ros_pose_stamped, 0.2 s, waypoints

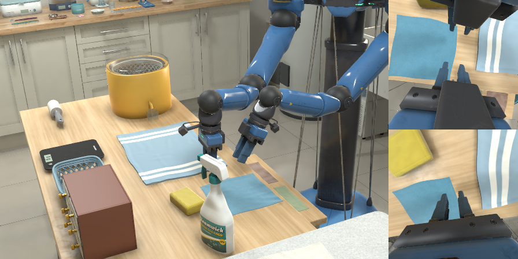R 719 -304 73, 3 -3 -100, -75 -66 0, 26. L 644 -225 78, 35 -37 -86, -72 -69 0, 26. Camera 2112 265 910, -83 -37 -42, -38 92 -5
right_pose: {position: {x: 0.7187, y: -0.3039, z: 0.0729}, orientation: {x: 0.912, y: -0.409, z: 0.020, w: 0.010}}
right_gripper: {position: 0.0257}
left_pose: {position: {x: 0.6438, y: -0.2251, z: 0.0779}, orientation: {x: 0.888, y: -0.378, z: 0.239, w: 0.104}}
left_gripper: {position: 0.0259}

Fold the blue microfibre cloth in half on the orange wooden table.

right_pose: {position: {x: 0.7190, y: -0.3041, z: 0.0612}, orientation: {x: 0.912, y: -0.409, z: 0.019, w: 0.010}}
left_pose: {position: {x: 0.6439, y: -0.2256, z: 0.0664}, orientation: {x: 0.888, y: -0.378, z: 0.239, w: 0.104}}
